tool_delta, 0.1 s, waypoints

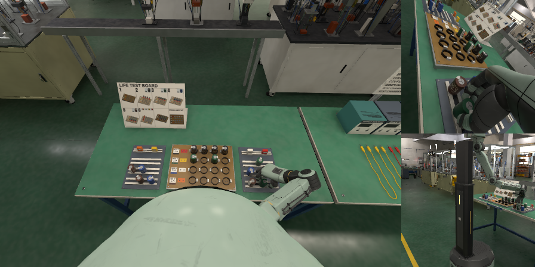R 338 921 330, 0 100 0, -69 0 73, 31, tips 19 29 149, 31 77 150, 9 80 150, -14 48 79. Base. Head 0 55. Camera 979, 0 82 57, 100 0 0

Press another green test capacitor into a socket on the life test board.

R501500499500500500482t501518496i499496498m499491497r500500496 B500500501 E499500
